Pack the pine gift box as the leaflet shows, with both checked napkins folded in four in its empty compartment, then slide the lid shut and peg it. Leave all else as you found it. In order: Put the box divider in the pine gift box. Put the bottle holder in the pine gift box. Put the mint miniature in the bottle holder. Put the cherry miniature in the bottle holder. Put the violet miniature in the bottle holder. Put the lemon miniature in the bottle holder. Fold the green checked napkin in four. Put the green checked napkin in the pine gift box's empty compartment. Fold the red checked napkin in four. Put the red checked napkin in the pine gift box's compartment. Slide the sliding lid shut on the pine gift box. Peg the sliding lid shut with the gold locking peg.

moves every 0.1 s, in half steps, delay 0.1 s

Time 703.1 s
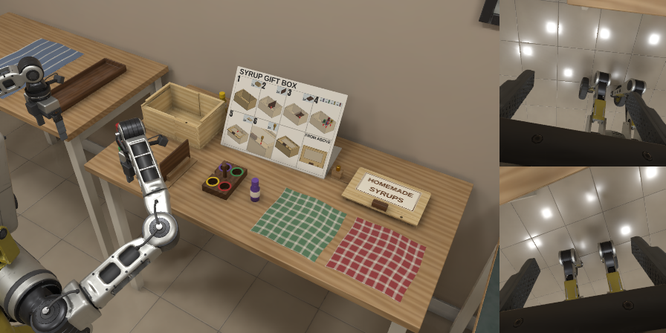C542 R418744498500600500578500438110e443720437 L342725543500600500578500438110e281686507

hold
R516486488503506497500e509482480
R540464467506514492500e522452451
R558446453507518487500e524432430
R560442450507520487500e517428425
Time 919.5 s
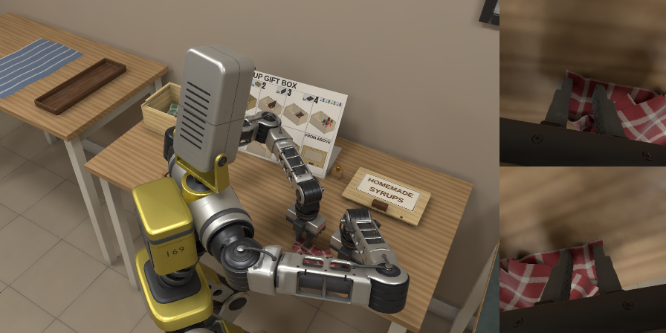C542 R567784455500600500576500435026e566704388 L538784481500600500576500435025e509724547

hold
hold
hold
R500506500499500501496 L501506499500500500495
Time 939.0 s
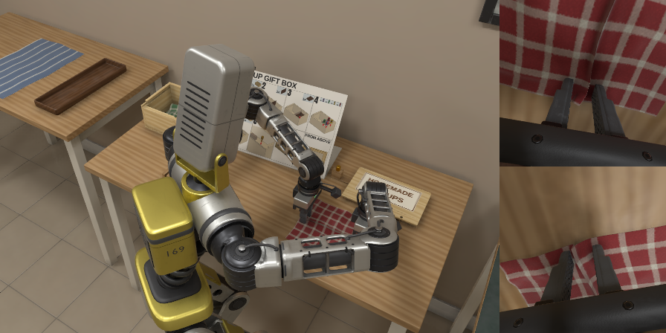C542 R583784480500600500449501414019e568706414 L541784505500600500449500414019e499711561

R500506500500500500500
hold
R500506500500500500496 L499506501500500500495
hold
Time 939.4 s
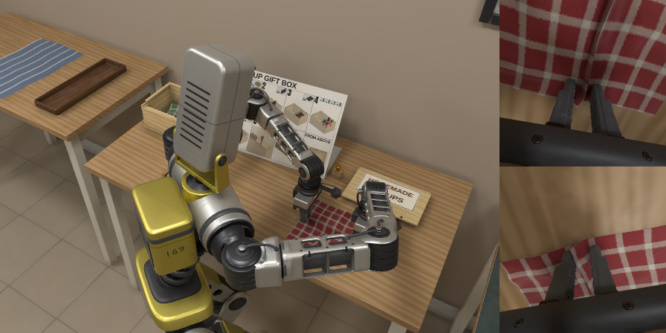C542 R583784480500600500449500414015e568706414 L541784505500600500449500414014e499710560

hold
hold
R500506500500500500495 L500506503500500500495
hold
hold
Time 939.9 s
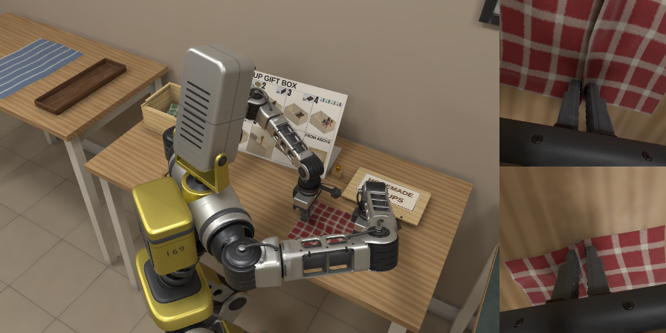C542 R583784480501600500449501414010e568706414 L541784505500600500449500414009e499710561

hold
R500506497500500503497 L499506501501500501497
hold
R500506497500500500500 L499506501500500500504
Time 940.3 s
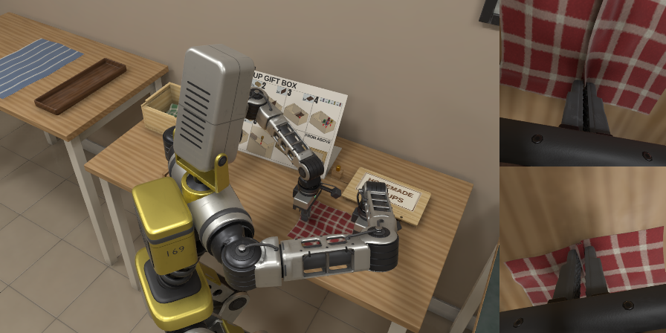C542 R583784480500600500449500414008e568706414 L541784505500600500449500414003e499710561

hold
L499506501500500500495
hold
hold
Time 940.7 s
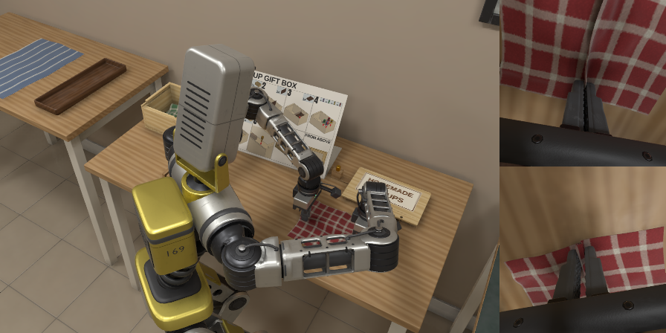C542 R583784480501600501449501414008e568706413 L541784505501600500449500414002e499710561

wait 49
R500494500 L500494500
R500482500 L500482500
R500472500 L500470500
R500470500e499478499 L500468500
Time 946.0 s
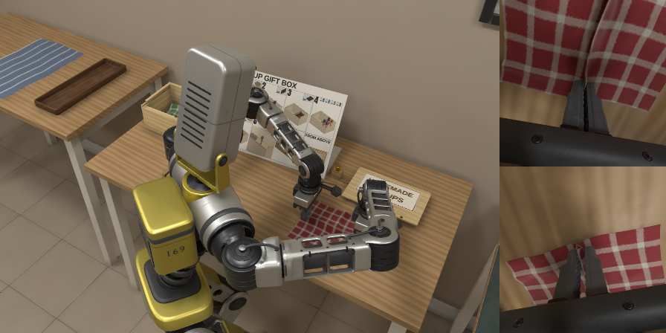C542 R583782480500600500449500414008e568705413 L541782505500600500449500414002e499710561

R501466499 L500468500
R501464499 L500464500e497474500
R500462500e499480496 L500460500
R499460499 L500460500e499478499
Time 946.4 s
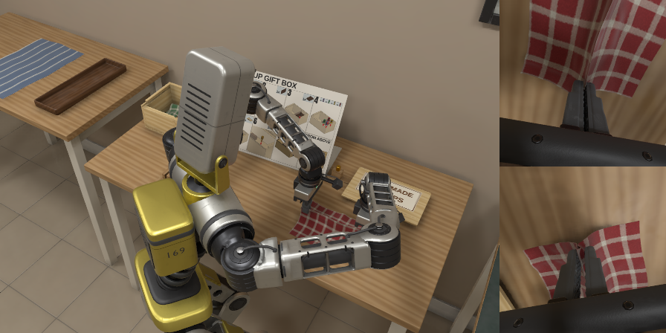C542 R583775480500600500449501414008e568701412 L541775505500600500449500414002e498705561

R500458500 L500460500
R501464499 L499464501
R503460500 L500460500
R500462500 L499462499
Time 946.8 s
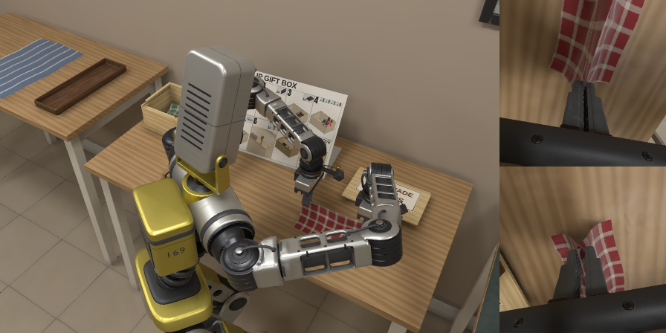C542 R583766480500600500449501414008e567697411 L541765505500600500449500414002e497701562

R499464501 L500462500
R499466501 L499464501
R499470501 L500468500
R497476500 L500476500
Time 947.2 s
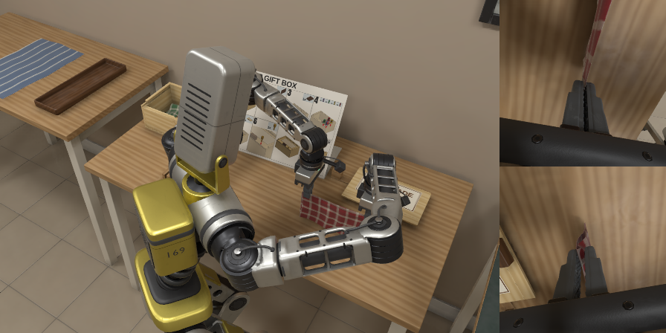C542 R583758480500600500449501414008e566693410 L541757505500600500449500414002e496697562

R500486500 L500488500
L500496500
hold
hold
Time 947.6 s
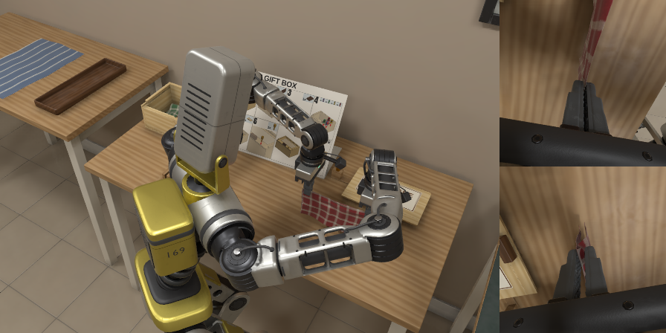C542 R583755480500600500449500414008e566692410 L541755505500600500449500414002e496696562

hold
hold
hold
hold
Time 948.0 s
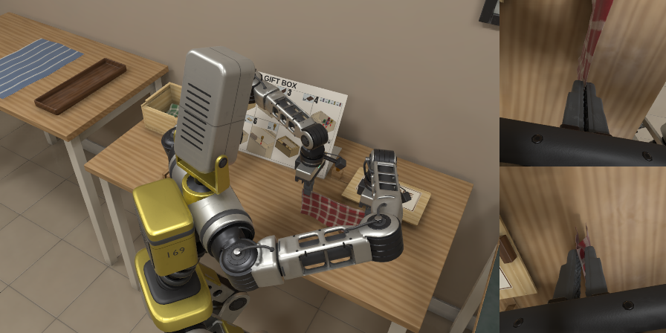C542 R583755480500600500449500414008e566692410 L541755505500600500449500414002e496696562

hold
hold
hold
hold
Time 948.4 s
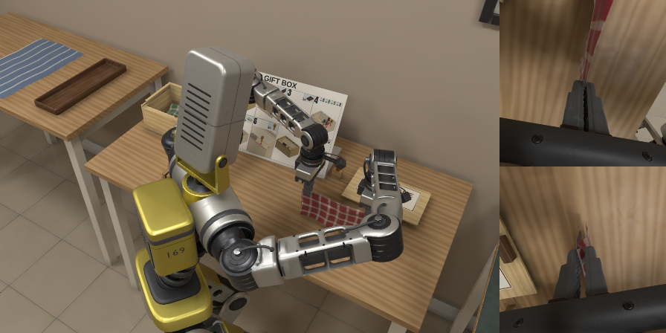C542 R583755480500600500449500414008e566692410 L541755505500600500449500414002e496696562

hold
hold
hold
hold
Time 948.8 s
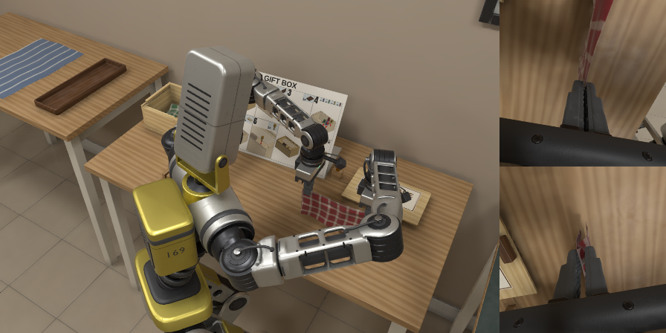C542 R583755480500600500449500414008e566692410 L541755505500600500449500414002e496696562

hold
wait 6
R493500487e499490487 L493500487
R485502476 L486500474
R482502470 L481502468
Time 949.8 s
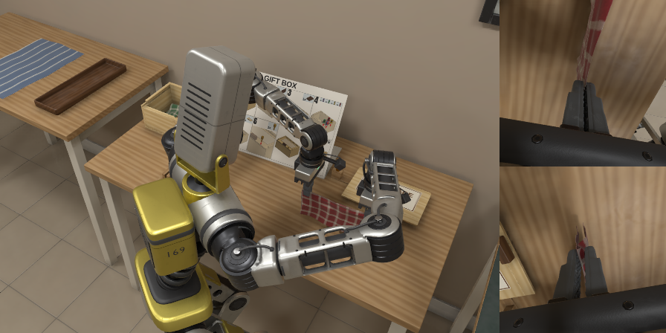C542 R582755479500600500449500414008e566691409 L540755503500600500449500414002e496696561

R484502469 L481504471
R485502470 L482506473
R484504471 L482508470
R484506471 L484508471
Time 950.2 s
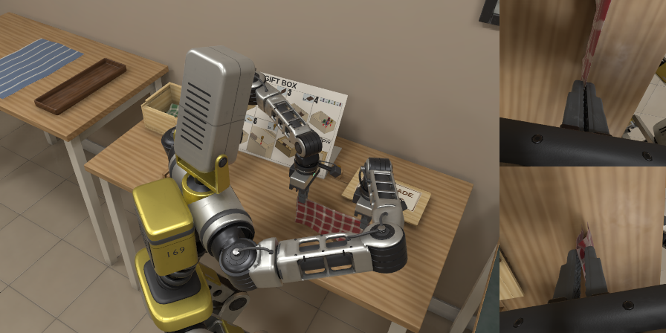C542 R578756472500600501449501414008e566690402 L536756497500600500449500414002e499695559

R484508471 L485508473
R484508471 L485508473
R484506474 L484508474e513494485
R489508483 L489508483
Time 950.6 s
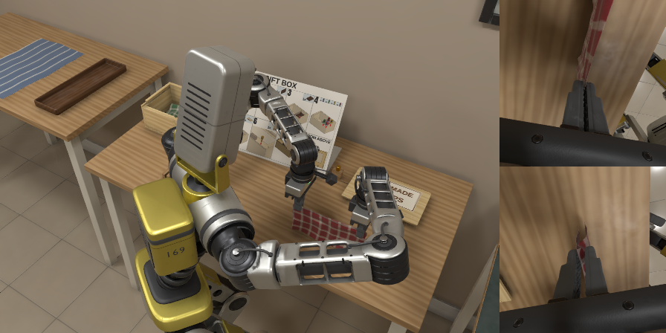C542 R574758466500600500449501414008e565690396 L533758491500600500449500414002e502696556

R496510493499500501500 L496510493
R500516503497500503500 L501514501499500501500
R504516510497500503500 L504516507497500503500
R507516510496500501500 L505514511496500504500
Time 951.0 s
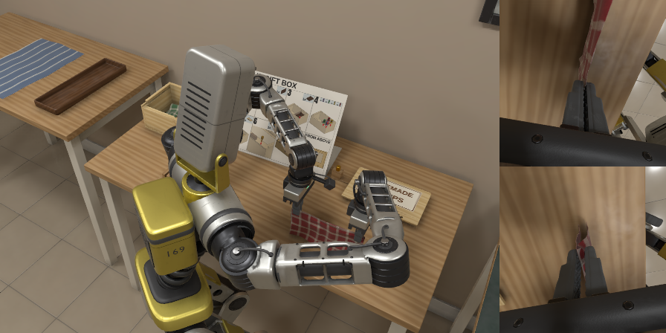C542 R574760465499600499449499414008e565691394 L532760489500600500449500414002e503696555

R507516510496500501500 L507512513496500501500
R508518514494500503500 L508514514496500501500
R510518516494500503500 L510518516494500503500
R511520517494500503500 L512520519494498503500
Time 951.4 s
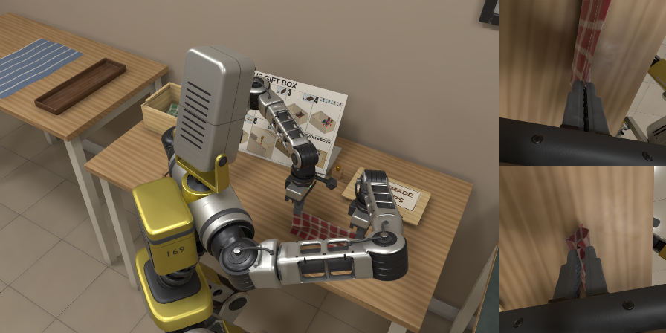C542 R575764468498600495449495414008e566693399 L533763492498600496449496414002e501699557

R512520519497500503500 L512520519496500504500
R512520519497500503500 L509520519496500504500
R509518519494500503500 L512520519494500503500
R511522520493500504500 L512522521494500503500
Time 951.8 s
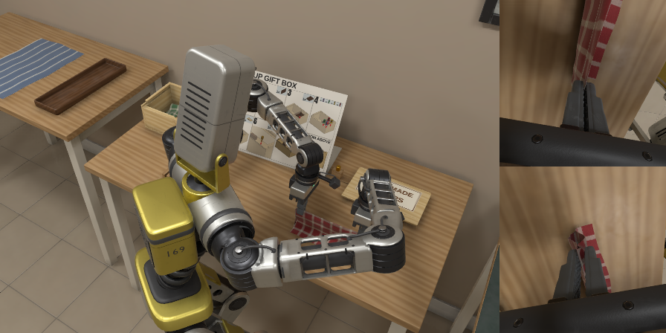C542 R578768471495600492449491414008e567696406 L536768496495600492449491414002e499703560

R514522523493500504500 L514524523493500504500
R514524523493500504500 L514524523493500504500
R514522526493500504500 L512522521493500504500
R512522524493500504500 L512522521491500505500
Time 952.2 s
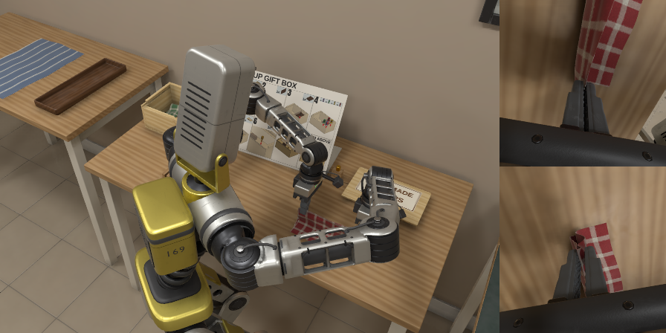C542 R581773476492599486450484415008e567700415 L539773501492599487449485415002e497707562

R514522523493500504500 L514522523491500505500
R512520519493500504500 L512520521493500504500
R509518519493500504500 L511516517491500503500
R510516516491500503500 L510514516491500503500
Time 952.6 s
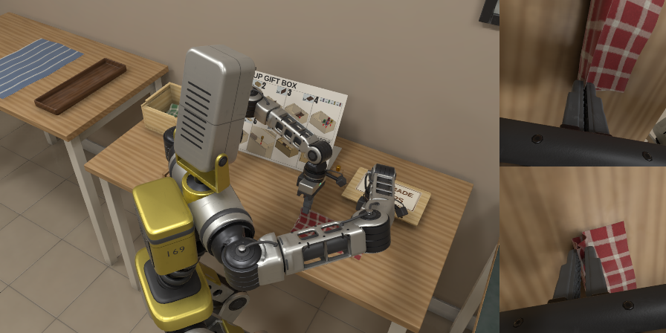C542 R583778481488597481450477416008e565705425 L541777506488597481450478416002e495711564

R510514516491500503500 L511516517493500504500
R512514516493500504500 L511516517491500505500
R511514514493500504500 L508516514491500505500
R505508509 L505510509
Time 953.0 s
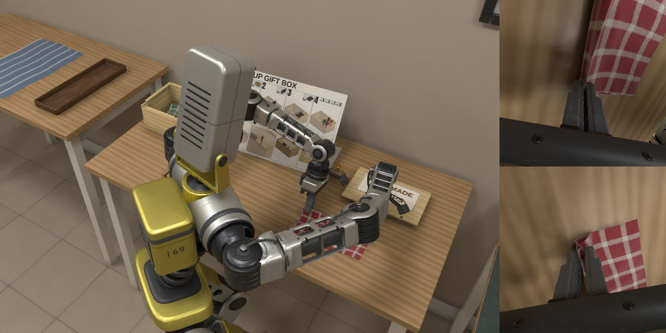C542 R586781485485596475451471418008e562709435 L544781510485596475451471418002e494714565

hold
hold
hold
hold
L500500500500500500515
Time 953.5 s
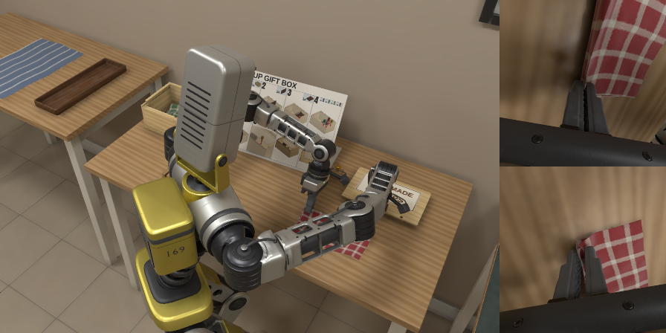C542 R586781485485595474451470418008e560711439 L544782510485595474451469418002e494715565

L500498500500500500506
hold
hold
L500500500500500500497
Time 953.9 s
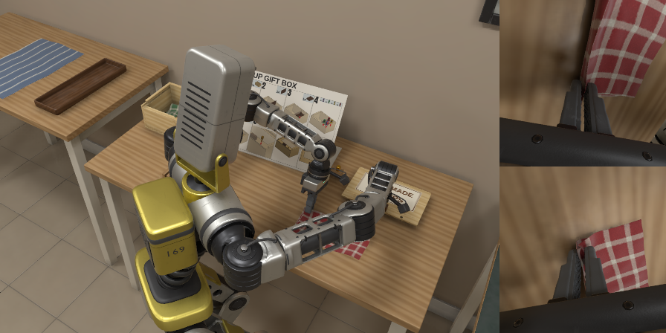C542 R586781485485595474451470418008e560711439 L544781510485595474451470418006e494715565

hold
R500500500499500501506 L500500500500500500508
hold
R500500500500500500503 L500500500500500500505
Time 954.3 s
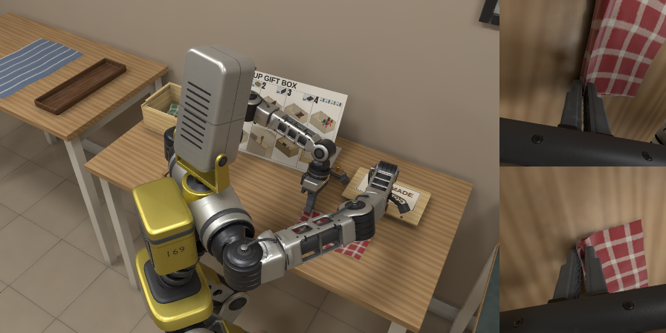C542 R586781485484595473451469418012e560711439 L544781510485595474451470418010e494715565

L499498499
L500498500
R503498506501500499500 L504496507503500500500
R505494511504500499500 L508494511
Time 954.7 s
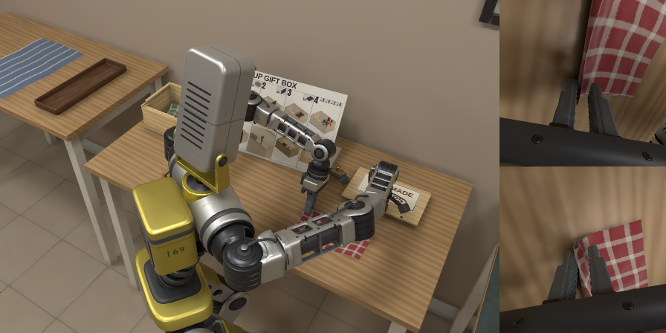C542 R586781485484595473451469418015e560711439 L544781510485595474451470418015e494715565

R507492516504498499500 L510494513503500497500
R508492517503500497500 L508492514504500496500
R508490517504500496500 L510488516506500497500e503482500
R511486517507500496500e497488503 L511484517507500496500
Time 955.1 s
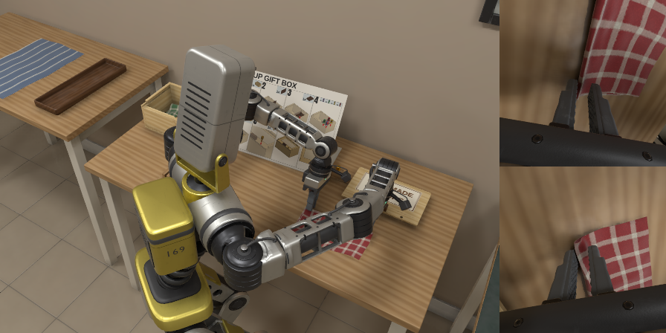C542 R588780488486596476451472417015e559711441 L546780513486596476451472417015e494714565

R512482516510500496500 L511480517509500495500
R510480516509500495500 L510480516507500496500
R504492510 L504492510504500499500
L503498503
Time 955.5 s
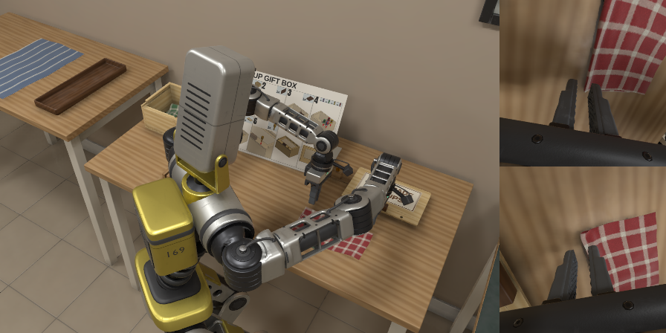C542 R590776492489598482450479416015e559709441 L548776517489598482450479416015e494710565

R500500500
hold
R500498497 L500498500501498499505
R505486482506502497500 L504486496506488497500
R506472463510502493500 L507476493510480496500
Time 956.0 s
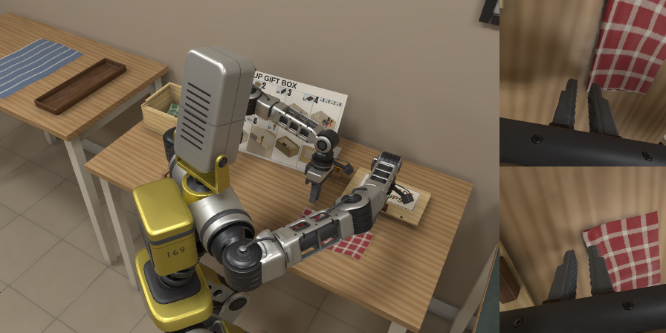C542 R590776492490598482450479416015e559708441 L548775517490598483450480416020e494709565

R507462455513502493500 L510470490513478496500
R505462456513504493500 L510470490513476496500
R507462455511504492500 L509470492514474495500
R507462455510502493500 L507472493514476495505
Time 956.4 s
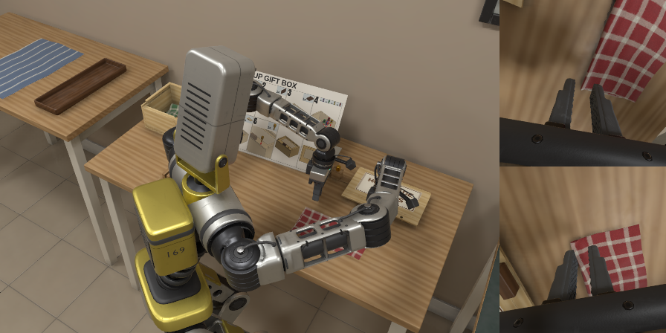C542 R591769484494599491448489416015e565700424 L550769515495599490464489407020e496705563

R505462456511502495500 L506470492513476496500
R505464456511504495500 L507470490511474495500
R501474452506504497500 L509478483507472496500
R497484450501504499500 L508486479503468500504
